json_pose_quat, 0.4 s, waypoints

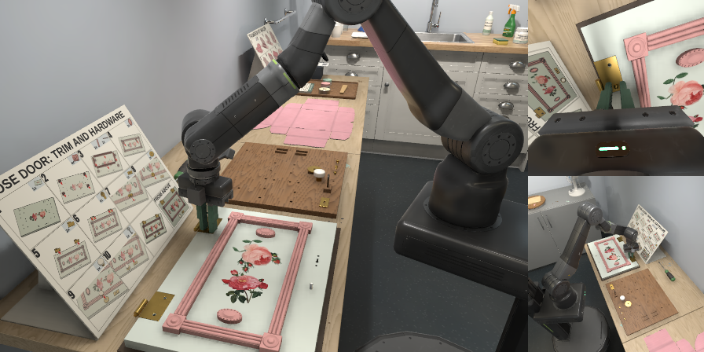R 517 360 21, -1 0 -100, -99 -16 1, 14. Base. Camera -24 922 545, 51 -73 -46, -82 -57 0
{"arm": {"position": [0.517, 0.360, 0.021], "rotation": [0.003, 0.761, -0.649, -0.002], "gripper": 0.014}, "base": [0.000, 0.000, 0.000]}

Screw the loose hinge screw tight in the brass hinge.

{"arm": {"rotation": [0.003, 0.962, -0.273, 0.000]}}
